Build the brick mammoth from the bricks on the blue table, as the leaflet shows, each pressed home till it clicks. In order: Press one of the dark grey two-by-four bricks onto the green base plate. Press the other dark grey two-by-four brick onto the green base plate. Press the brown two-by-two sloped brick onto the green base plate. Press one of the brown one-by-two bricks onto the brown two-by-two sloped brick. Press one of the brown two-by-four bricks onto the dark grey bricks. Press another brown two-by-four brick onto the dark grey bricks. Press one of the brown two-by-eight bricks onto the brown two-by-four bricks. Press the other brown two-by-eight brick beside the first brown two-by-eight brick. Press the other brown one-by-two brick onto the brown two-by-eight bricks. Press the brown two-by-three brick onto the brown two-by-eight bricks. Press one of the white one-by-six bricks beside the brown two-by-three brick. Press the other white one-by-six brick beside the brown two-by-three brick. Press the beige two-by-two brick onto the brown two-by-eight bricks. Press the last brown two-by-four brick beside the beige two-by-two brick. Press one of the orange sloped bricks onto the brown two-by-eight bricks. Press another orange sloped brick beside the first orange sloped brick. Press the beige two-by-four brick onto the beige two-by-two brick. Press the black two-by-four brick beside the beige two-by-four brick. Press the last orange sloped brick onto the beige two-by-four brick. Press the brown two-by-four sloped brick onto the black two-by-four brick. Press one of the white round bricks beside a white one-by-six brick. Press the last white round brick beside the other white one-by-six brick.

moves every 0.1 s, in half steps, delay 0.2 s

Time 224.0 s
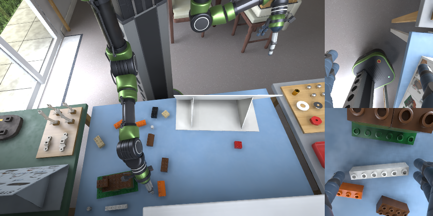C559 R461711283500600500462500593114t500434646i512564647m488565647e448631382 L617663433500600500503500400126t500575645i512426647m488426647e534631450

Rt500504500i500497500m500495500
Ri500497499m500495500
Rt500504499i500496499m500495500
Rt500504500i500496500m500495500
Rt500504500i500495500m500495500
Rt500505500i500494500m500495500
Rm500495500
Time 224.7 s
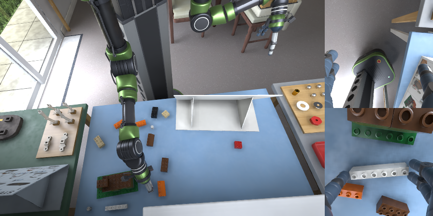C559 R461711283500600500462500593096t500442646i512556646m488555647e448631382 L617663433500600500503500400126t500575645i512426647m488426647e534631450

Rt500501500i500499500m500499500
Rt500512501i500491501m500490501
Rt500524499i500482500m500481500
Rt500534497i500475499m500474499
Rt500532497i500475499
Rt500533495i500464497m500482498
Rt500532495i500459496m500491499
